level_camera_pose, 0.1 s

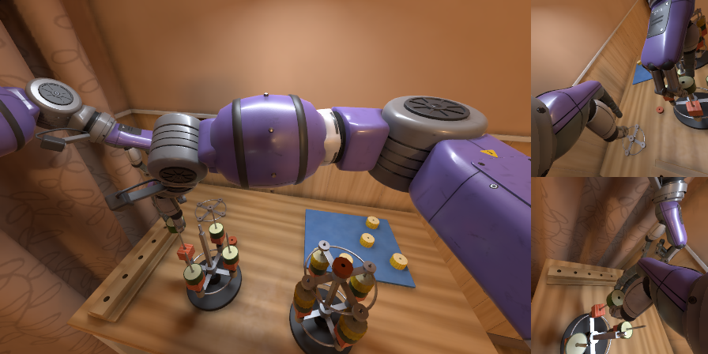R -191 307 283, 0 100 0, -71 0 71, 29, tips 16 25 124, 24 69 125, 6 69 125, -10 43 56. L -261 271 408, 10 99 13, -92 14 -36, 10, tips 15 -29 124, 15 -65 125, 7 -43 74, -10 -40 66. Base. Camera 533, 0 57 82, 100 0 0
R452577321500600500429500571029t500500500i500500500m500500500r500500500 L435568352510599513408514464010t500500500i500500500m500500500r500500500 B500500500

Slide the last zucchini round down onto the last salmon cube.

R452578320500600500429500571014t500509498i499496499m500494498 Lt500501501r500500499
